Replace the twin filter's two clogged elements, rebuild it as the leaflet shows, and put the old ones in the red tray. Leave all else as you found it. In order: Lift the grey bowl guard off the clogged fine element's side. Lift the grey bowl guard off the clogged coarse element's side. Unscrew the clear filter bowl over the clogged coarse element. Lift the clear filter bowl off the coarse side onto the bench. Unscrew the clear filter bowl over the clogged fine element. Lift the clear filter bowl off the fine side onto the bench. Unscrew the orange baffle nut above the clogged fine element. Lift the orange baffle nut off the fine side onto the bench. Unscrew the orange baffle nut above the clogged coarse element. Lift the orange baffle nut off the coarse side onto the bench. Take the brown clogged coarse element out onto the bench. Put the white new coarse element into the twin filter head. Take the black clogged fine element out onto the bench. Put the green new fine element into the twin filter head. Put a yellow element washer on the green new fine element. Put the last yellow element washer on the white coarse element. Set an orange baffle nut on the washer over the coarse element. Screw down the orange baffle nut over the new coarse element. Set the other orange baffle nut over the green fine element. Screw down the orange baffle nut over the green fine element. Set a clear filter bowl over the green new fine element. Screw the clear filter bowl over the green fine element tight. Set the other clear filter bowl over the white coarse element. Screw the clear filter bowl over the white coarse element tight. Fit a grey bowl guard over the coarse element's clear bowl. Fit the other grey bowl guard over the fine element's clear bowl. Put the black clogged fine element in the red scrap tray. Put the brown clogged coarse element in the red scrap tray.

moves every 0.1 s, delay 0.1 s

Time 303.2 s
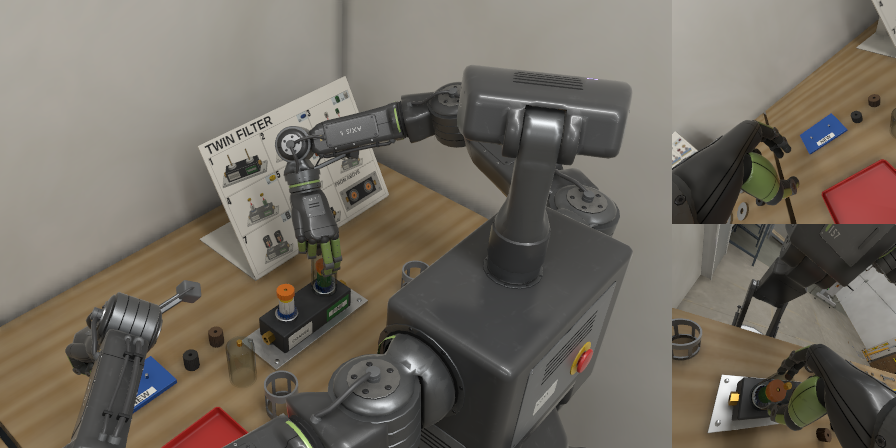C538 R495727508501600500514500401043t516518625i524576626m506575625r490543556l478541551e558657526 L420710425500600500571500430035t515478624i524428625m507428626r490460566l479461560e442663331

R502499500500555501500
R502499500500549501500
R501498500499530501500
R501499500499510501500
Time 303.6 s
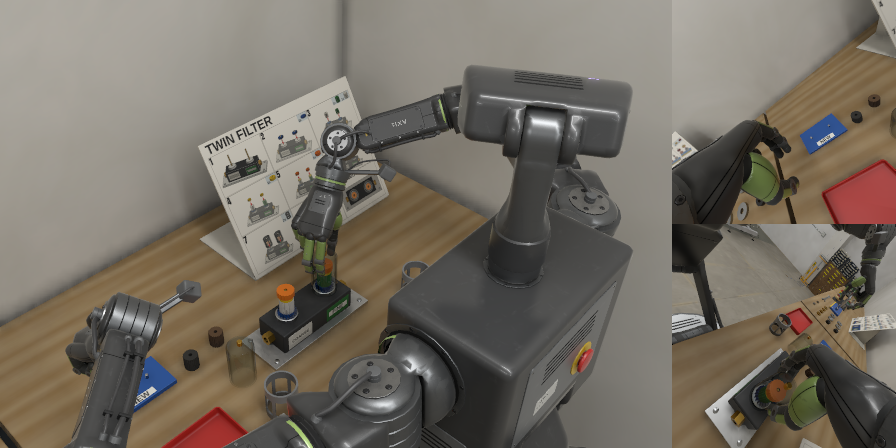C538 R495727508500600500451500413043t515518625i524576626m506575625r490543556l478541551e575655530 L420709425500600500571500430035t515478624i524428625m507428626r490460566l479461560e442663331

hold
hold
hold
Rt501512498i499493499
R501499499501499500500t500506499i500497499m500497499
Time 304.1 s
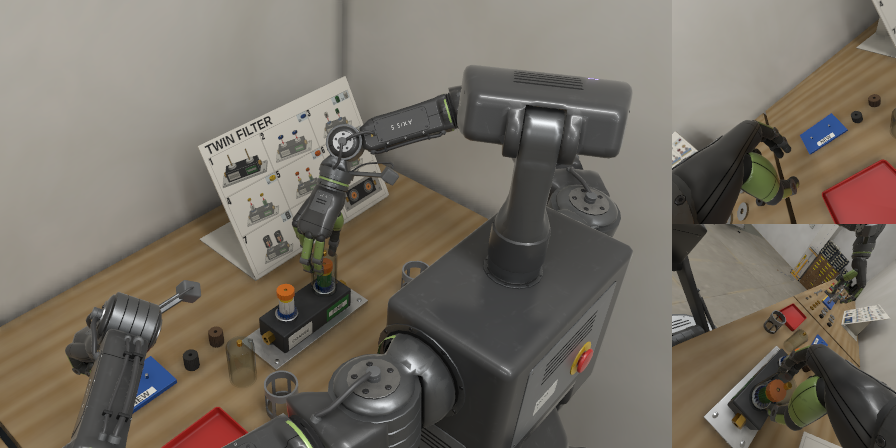C538 R495727508500600500450500414043t515518625i524576626m506575625r490543556l478541551e576655530 L420710425500600500571500430035t515478624i524428625m507428626r490460566l479461560e442663331

R501499499501497500500t500499500i500501500m500501500
R501498500500491500500t500498500i500503500m500503500
R501499500500483500500t500496500i500504500m500504500
R502500500500468500500t500494500i500506500m500506500r500498502l500499502
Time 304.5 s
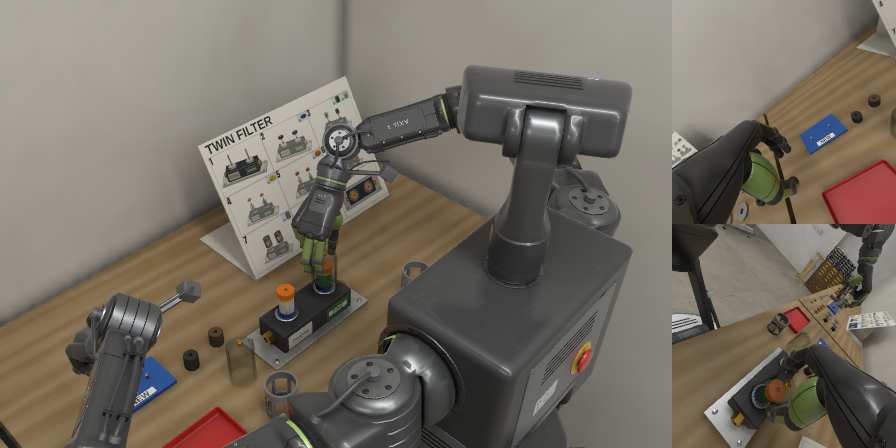C538 R495727508500600500462500408049t515515625i524579626m506578625r490543556l478541551e572655529 L420710425500600500571500430035t515478624i524428625m507428626r490460566l479461560e442663331

R502500499500454500500t500496500i500504500r500497504l500499503
R501499499500448500500r500498506l500500505
R500499499500446500500l500500504
R501499499501447500500
